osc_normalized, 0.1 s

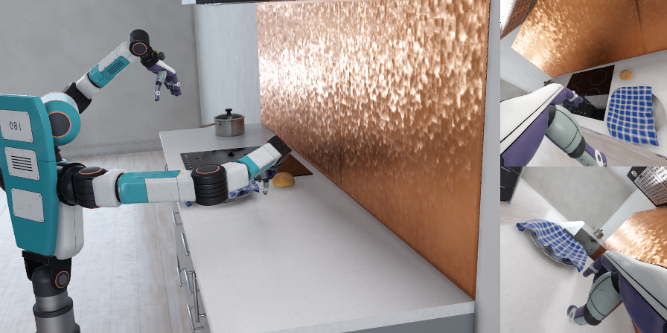R 603 -414 1011, 19 20 -96, 66 70 28, 36, tips 15 10 122, 15 85 123, 6 36 87, -9 31 79, -18 32 70. L 560 -54 1314, 0 0 -100, -100 0 0, 93, tips 15 10 122, 21 -103 119, 4 -105 123, -13 -106 119, -28 -102 98. Camera -1073 -1524 1615, 79 55 -26, 56 -83 -5

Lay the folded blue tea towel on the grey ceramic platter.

done
